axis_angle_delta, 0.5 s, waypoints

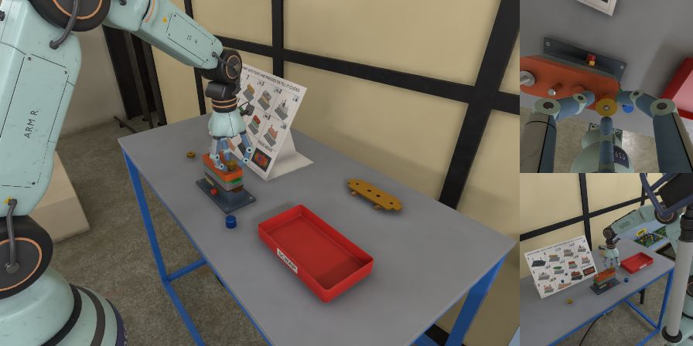R 445 217 131, 1 0 -100, -9 -100 0, 37, tips 0 -27 147, 23 13 146, -23 14 146. Base. Camera 185 -496 568, 37 76 -53, 89 -46 -4

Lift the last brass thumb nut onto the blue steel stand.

position: 0.0 0.0 0.0; rotation: 0.00 0.00 -1.00 43.2; gripper: 1.7; thumb: 0.0 0.8 0.0; index: -0.7 -0.4 0.0; middle: 0.7 -0.4 0.0
base: 0.0 0.0 0.0
